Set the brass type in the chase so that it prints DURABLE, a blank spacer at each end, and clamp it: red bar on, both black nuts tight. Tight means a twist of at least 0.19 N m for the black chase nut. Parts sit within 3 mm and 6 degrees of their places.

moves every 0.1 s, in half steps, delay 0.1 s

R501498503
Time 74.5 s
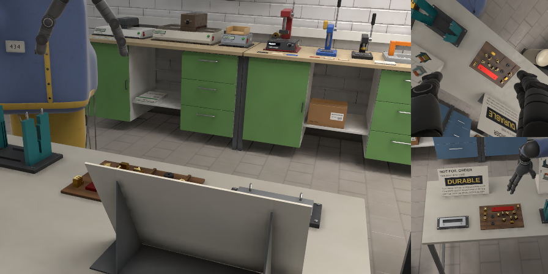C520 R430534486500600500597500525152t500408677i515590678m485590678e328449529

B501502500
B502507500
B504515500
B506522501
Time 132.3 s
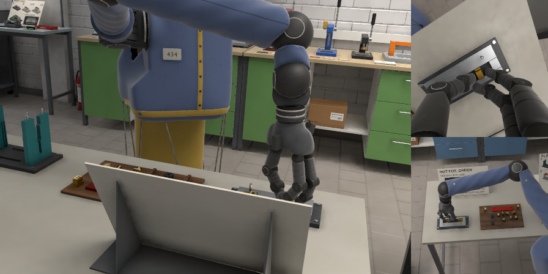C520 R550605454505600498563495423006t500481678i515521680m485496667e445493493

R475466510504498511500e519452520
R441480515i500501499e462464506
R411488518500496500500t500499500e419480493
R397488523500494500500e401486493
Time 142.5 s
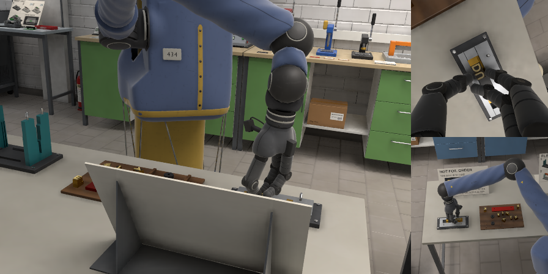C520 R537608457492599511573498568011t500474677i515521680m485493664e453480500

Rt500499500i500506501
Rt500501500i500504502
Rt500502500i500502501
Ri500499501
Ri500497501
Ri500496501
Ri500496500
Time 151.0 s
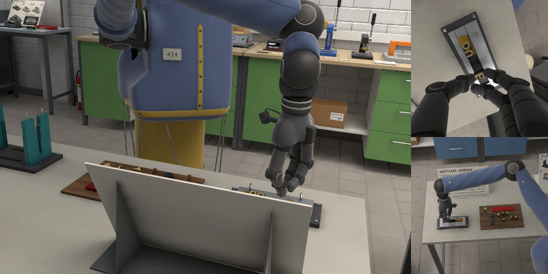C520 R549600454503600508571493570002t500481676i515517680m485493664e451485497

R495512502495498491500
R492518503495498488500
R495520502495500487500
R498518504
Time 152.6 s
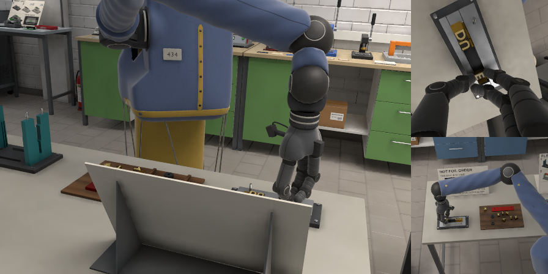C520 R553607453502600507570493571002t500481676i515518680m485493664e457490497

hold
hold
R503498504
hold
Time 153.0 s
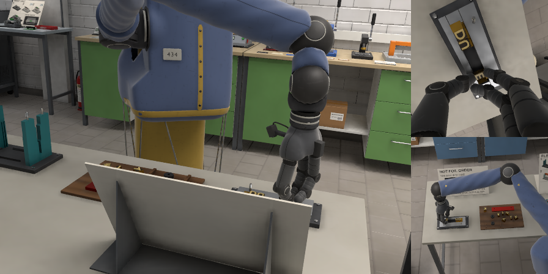C520 R554607453502600507570494571002t500481676i515517680m485493664e457490497

R501498503
hold
Rt500494500i500505500
Rt500495499i500504500
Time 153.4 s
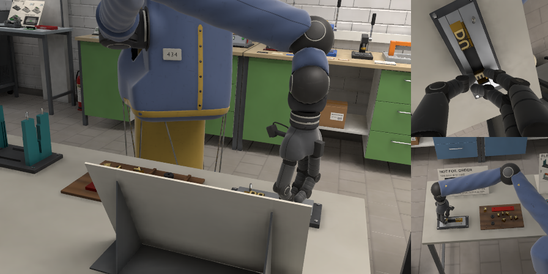C520 R554607453502600507570494571004t500480676i515518680m485493664e457490497

hold
Rt500495500i500503500
Rt500497501i500503499
Rt500499501i500503499
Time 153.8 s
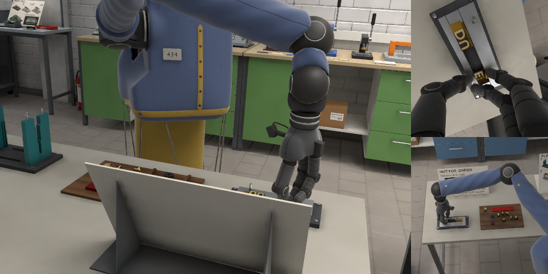C520 R554607453502600507570493571012t500474676i515523679m485493664e457491497

hold
Rt500501501
hold
Rt500502500i500500499
hold
Rt500501499
Rt500500499
Rt500498499i500500501
Rt500497500
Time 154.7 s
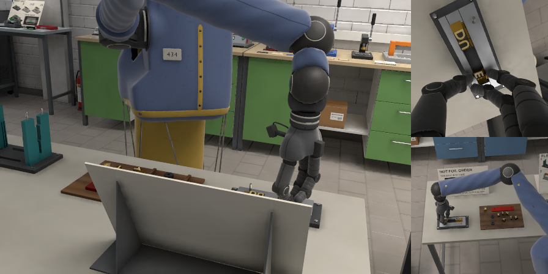C520 R554607453502600507570493571012t500474676i515524679m485493664e457491497

Rt500498500
R499496502t500500501i500501501
Ri500501500
hold
Ri500500499
hold
R501490503
R501478503
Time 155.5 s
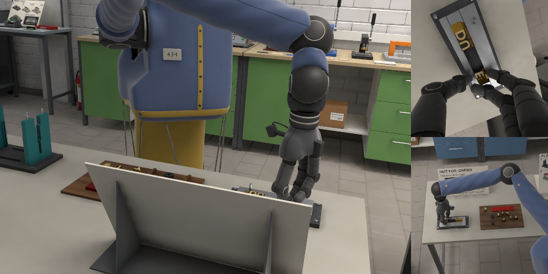C520 R554607453502600507570493571012t500474677i515524678m485493664e457490497

R503470504496500503500
R502468505489500504500e509472513
R488476512487500503500
R460482518493498501500
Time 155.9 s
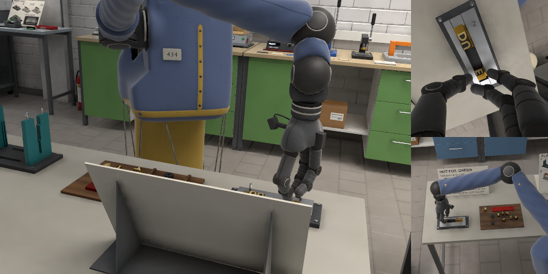C520 R553602453500600503570498571012t500474677i515524678m485493664e455484499

R432488525
R413490531500498500500
R401490538500496500500
R392492543e390480497
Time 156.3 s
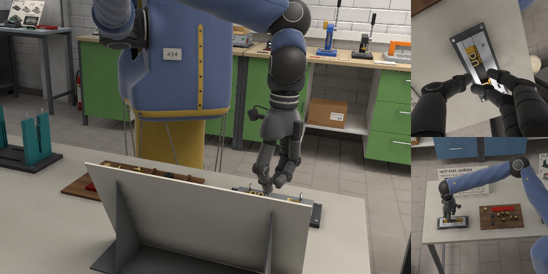C520 R537599458500600500569500572012t500474677i515524678m485493664e435480497

R383494547502496501500e385480503
R375494550502494501500e377486506
R369496549e372492510
R364496549502496501500e371496517
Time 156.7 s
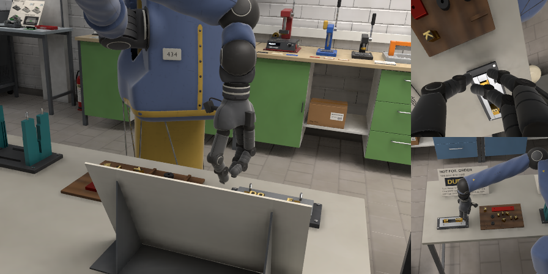C520 R511598468501600499567500574012t500474677i515524678m485493664e407475499

R366500550504494502500e372500524
R366502550e374504529
R371504550501496503500e377508533
R377504546501496503500e384510536
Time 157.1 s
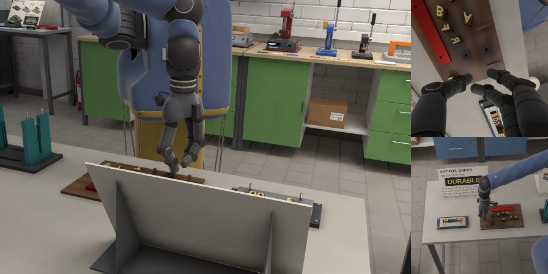C520 R482599478501600500565499576012t500474677i515524678m485493664e378475506

R388504543503496504500e392514538
R396506540504496502500e400518540
R410508534502496501500e413520537
R423508529e428518533
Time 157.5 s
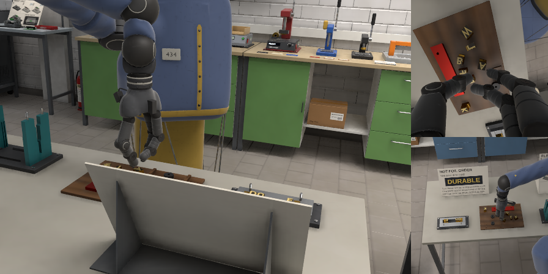C520 R457601487501600500562499578012t500474677i515524678m485493664e355478515

R449506522501498503500
R479502512
hold
hold
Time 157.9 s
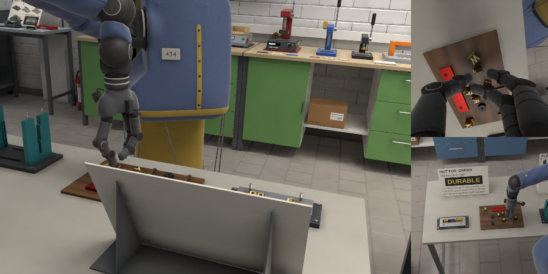C520 R448602490501600500561499579012t500474677i515524678m485493664e349479518

R502496501
hold
hold
R502496501
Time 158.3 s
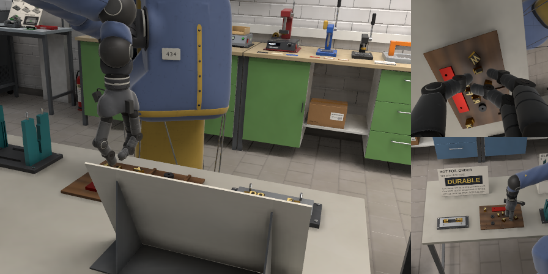C520 R448602490500600501561499579012t500474677i515524678m485493664e350479518

R502496501
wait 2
R501504503
R499512502
R499520502
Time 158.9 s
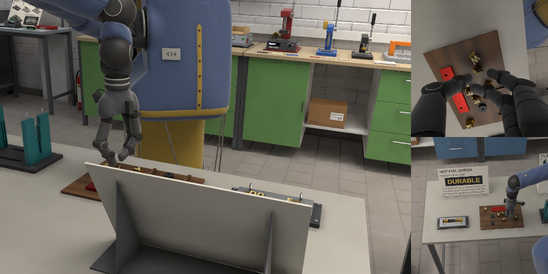C520 R448603490500600501561499579012t500474677i515524678m485493664e350480517

R501524503
R503526504
R504522502
R501512503
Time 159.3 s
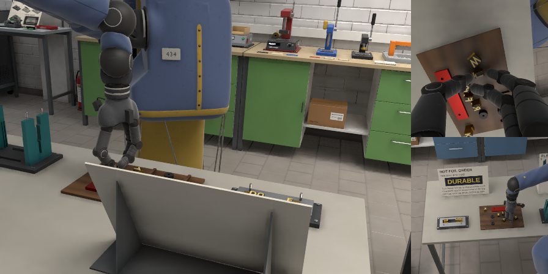C520 R448609490500600501561499579012t500474677i515524678m485493664e350483515

R501502503
hold
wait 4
R503498504
hold
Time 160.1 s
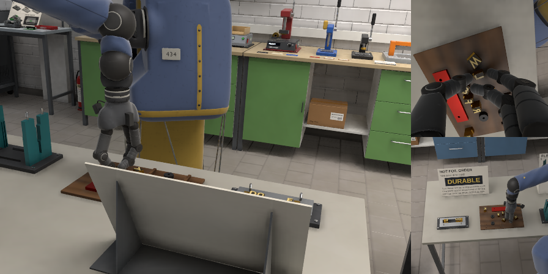C520 R448610490500600501561499579012t500474677i515524678m485493664e350484515

hold
hold
Rt500506500i500496501
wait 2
Ri500496501
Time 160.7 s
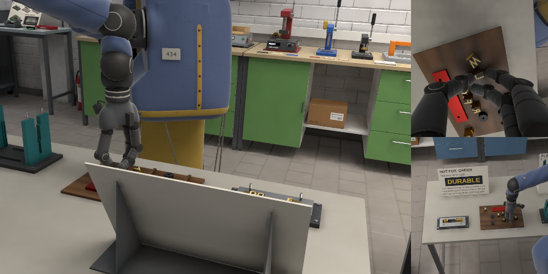C520 R448610490500600501561499579005t500479677i515521679m485493664e350484515

Rt500501500i500496500
Ri500495500
Ri500494499
Rt500502499i500494499
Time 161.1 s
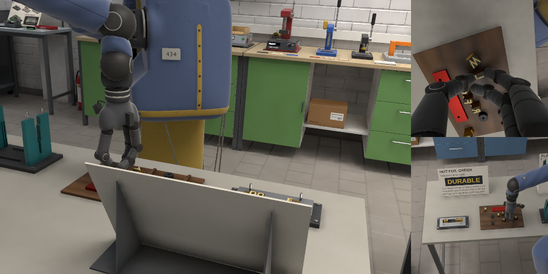C520 R448610490500600501561499579004t500479677i515518680m485493664e350484515

Rt500503499
Rt500504498
Rt500505498
Rt500506498
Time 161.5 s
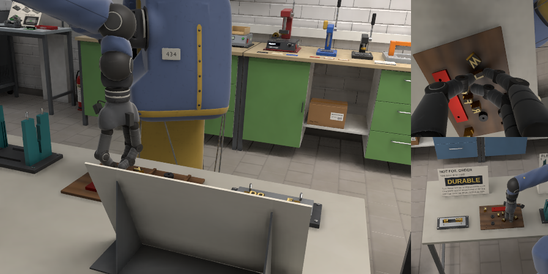C520 R448610490500600501561499579003t500480677i515517680m485493664e350484515

R501496503t500506498
R501486503
R501474503
R501460503e496480513
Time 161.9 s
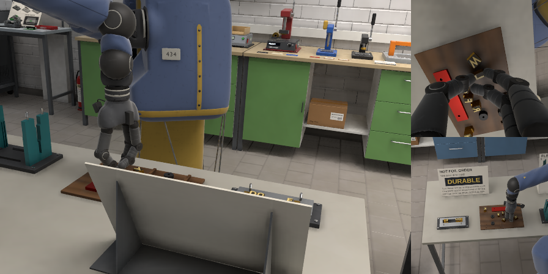C520 R448607490500600501561499579002t500480676i515517680m485493664e350483516

R506454501500494500500
R530462493500462500500
R554480485502430501500e556478476
R576490477501414503500e581474467
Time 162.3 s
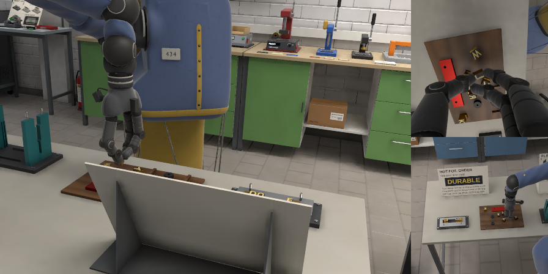C520 R454600488500600501538499593002t500480676i515517680m485493664e356477515

R590490471501410503500e594474464
R600490469502412501500e606476466
R610490467502412501500e613476466
R617490466500412500500e624478470
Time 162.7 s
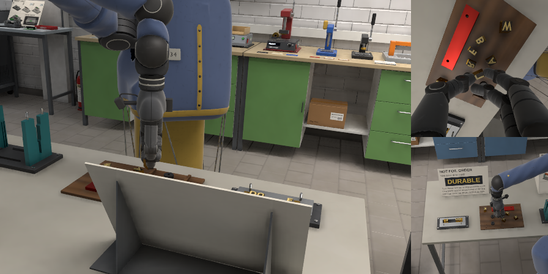C520 R475599481498600503471496596002t500480676i515517680m485493664e380470507

R621492464500412500500e632480476
R626494462499412502500e637484481
R629494461497410501500e642486488
R628496463497410501500e638488497
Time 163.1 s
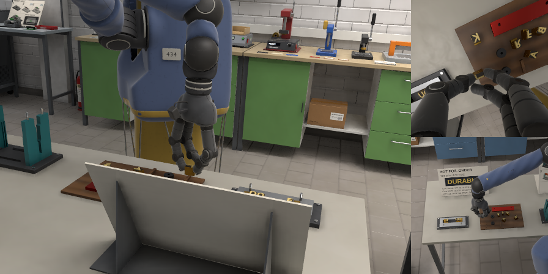C520 R502598472495600501418495557002t500480676i515517680m485493664e412465504

R623498463498412499500e634492504
R619500463498412499500e631494511
R612500464496412500500
R603500468496410500500
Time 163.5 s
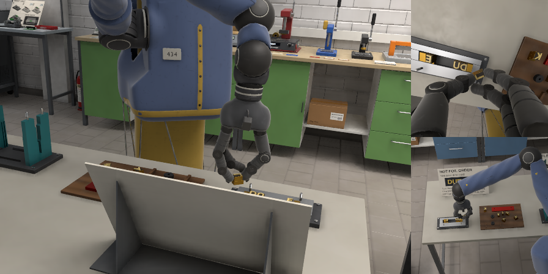C520 R528599463494600498400494494002t500480676i515517680m485493664e441463506

R592500472496410500500
R579502476496412500500
R563504482496418498500
R535502488496448498500
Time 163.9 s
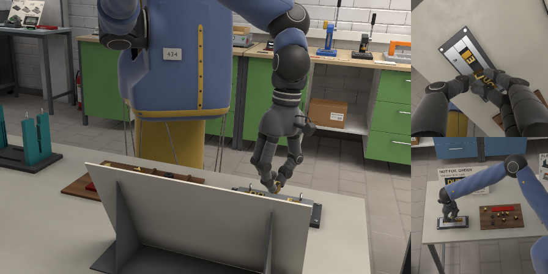C520 R546600458496600494425493434002t500480676i515517680m485493664e460462512

hold
hold
R499496502499500497500
hold
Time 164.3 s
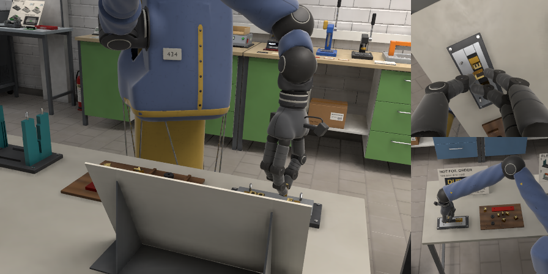C520 R547600457498600493430493429002t500480676i515517680m485493664e460462512

hold
R497500501498502495500
R493502501496502489500e458514477
R490510502495502487500e446524469
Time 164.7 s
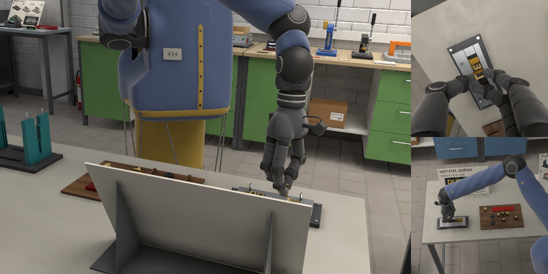C520 R546601457502600491430495429002t500480676i515517680m485493664e455462510

R492518503495502487500e450534466
R498520504e468536471
R503516504e486534478
R503514504e494532481
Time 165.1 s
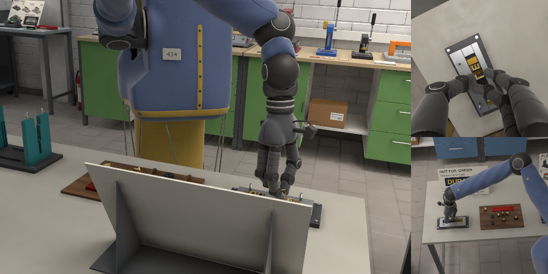C520 R546605457507599490429498430002t500480676i515517680m485493664e447468505

R503510504e495530482
R504504502e502522487
R510500498
R514496498
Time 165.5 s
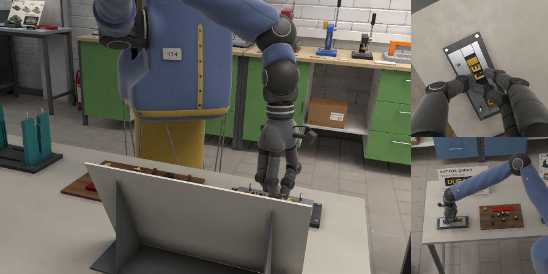C520 R546607457507599490429498430002t500480676i515517680m485493664e447472503

R514496498
R512498499
R512498499
R509500500
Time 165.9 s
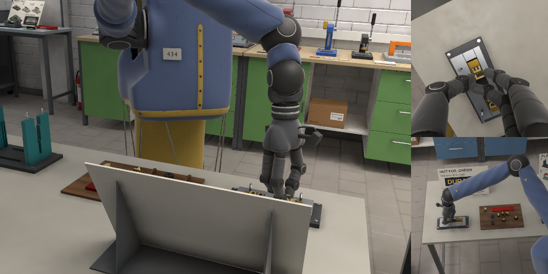C520 R549607456507599490429498430002t500480676i515517680m485493664e449472503

R504500502
hold
Rt500499501
hold
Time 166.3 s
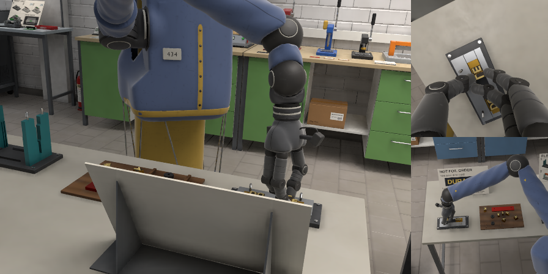C520 R549607456507599490429498430003t500480677i515517680m485493664e450473503

Rt500499501
Rt500493500i500504500
Rt500496499i500504499
Rt500496499
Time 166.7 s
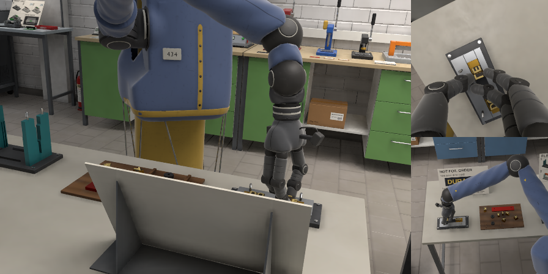C520 R549607456507599490429498430008t500475677i515519680m485493664e450473503

Rt500496499i500505500
R501498503t500498500
Ri500503500
Rt500501501i500502499
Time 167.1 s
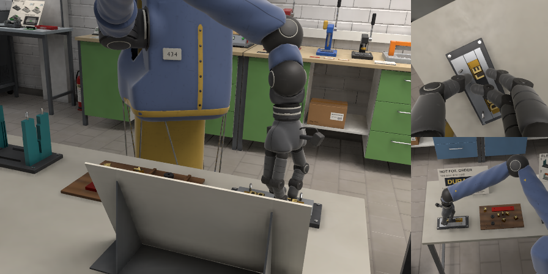C520 R549607456507599490429498430013t500473677i515524679m485493664e450473503

Rt500502501i500501499
Rt500503500
Rt500504500
Rt500504499
Rt500502499
Rt500499499
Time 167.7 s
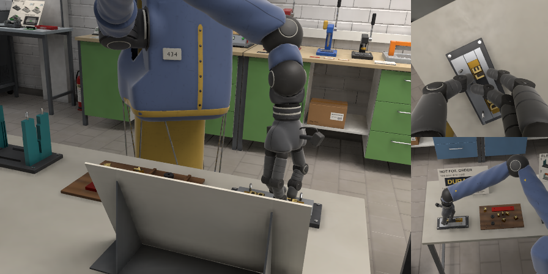C520 R549607456507599490429498430009t500477676i515524679m485493664e450473503

R501496503t500497500
R501484503
R501472503502500501500
R502466501511500510500
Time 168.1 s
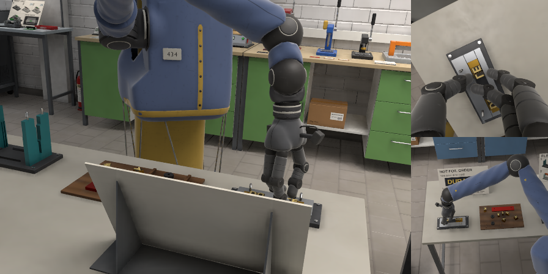C520 R549605456507599490429498430012t500475676i515524679m485493664e449471503

R498468499519500516500e547514505
R475476510514498512500e502518492
R439484519
R405486525502496501500
